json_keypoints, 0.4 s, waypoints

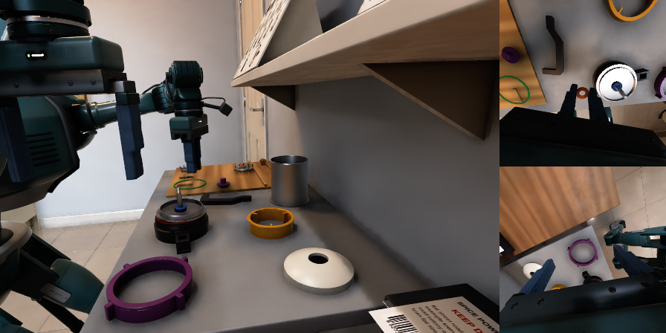R 331 -394 219, 0 0 -100, -98 21 0, 110. L 431 -29 124, 0 1 -100, -36 -93 0, 22. Base. Camera 466 -706 286, 14 96 -25, 99 -16 -4
{"right": {"points": [331.3, -394.5, 339.3, 394.7, -407.9, 219.2, 267.5, -380.9, 219.4]}, "left": {"points": [431.7, -29.9, 243.6, 424.1, -48.8, 123.6, 438.8, -9.9, 123.7]}, "base": [0.0, 0.0, 0.000]}

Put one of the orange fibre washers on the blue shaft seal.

{"right": {"points": [331.2, -394.5, 339.2, 394.6, -407.8, 219.2, 267.5, -380.9, 219.3]}, "left": {"points": [408.4, -104.7, 256.9, 401.2, -119.9, 136.9, 416.4, -89.9, 136.9]}}
